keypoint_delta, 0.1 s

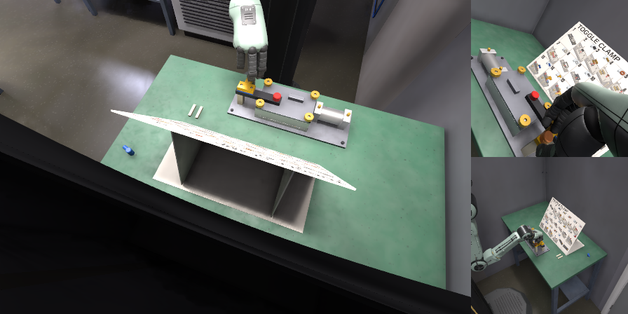R 44 477 485, 0 100 -2, 10 -2 -99, 28, tips 20 33 148, 31 80 150, 8 80 150, -13 48 80. Base. Camera 1405, -1 92 40, 100 1 0

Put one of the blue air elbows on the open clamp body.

R500498500500500496500500504t500500500i500501500m500501500r500500500 B500500500
